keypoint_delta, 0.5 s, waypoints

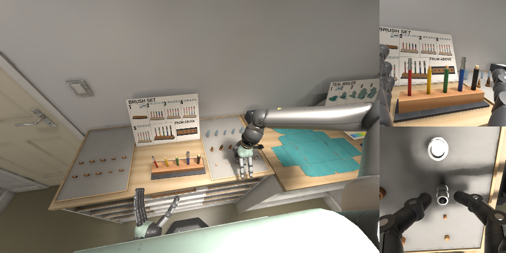R 272 658 341, 0 100 -1, 15 -1 -99, 28, tips 0 -23 145, 23 103 129, 0 22 147, -23 103 129. L -125 539 122, 19 -31 93, 98 0 -20, 126, tips 0 76 145, 23 -74 147, 0 -74 147, -23 -74 147. Base. Head -8 48. Camera 703, 0 74 67, 100 0 0

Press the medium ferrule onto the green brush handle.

R498500500499500504501500495t500500500i500500500m500500500r500500500 L500500500t500500500i500499500m500500500r500500500 B500500500
